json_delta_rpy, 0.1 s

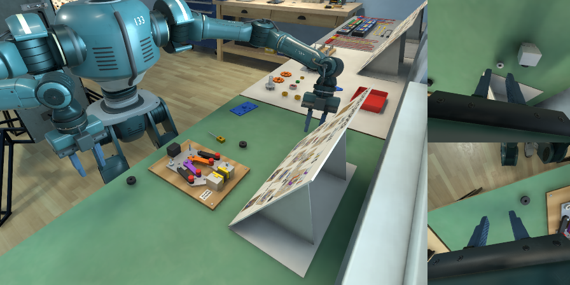R 320 -219 937, 0 0 -100, -16 99 0, 41. L 532 440 868, 13 -30 -95, 91 42 0, 30. Base. Camera 873 -245 1352, -63 48 -61, 62 79 -2

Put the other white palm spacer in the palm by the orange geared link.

{"left": {"position": {"x": 0.1, "y": 0.0, "z": -9.5}, "rotation": {"roll": 0.2, "pitch": -0.1, "yaw": 0.0}}}
